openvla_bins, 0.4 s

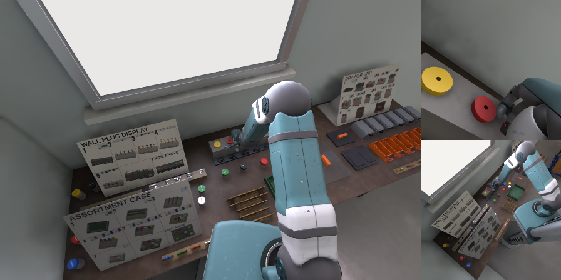R 127 25 997, 0 57 82, -9 -82 57, 30, tips 16 16 107, 16 78 107, 6 44 74. Base. Camera 910, 0 -58 -82

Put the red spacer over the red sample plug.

128 123 125 128 128 128 78 128 128 128 128 128 128 128 128 128 128 128 128
